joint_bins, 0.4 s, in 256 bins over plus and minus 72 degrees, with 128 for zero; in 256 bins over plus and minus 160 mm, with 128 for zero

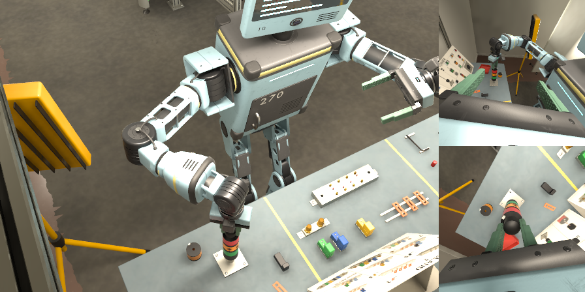R joints 118 66 -101 100 -83 92 -108, 450 -398 241, 0 0 -100, 62 78 0, 32. L joints 101 20 -37 77 -55 86 -33, 442 25 572, -25 -91 -34, -96 27 -1, 110. Torso joints 500. Base. Camera 918 -649 1376, -54 25 -80, 45 89 -2

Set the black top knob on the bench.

128 128 129 128 128 128 49 3 129 128 128 128 128 128 128 255 127 128 128 128
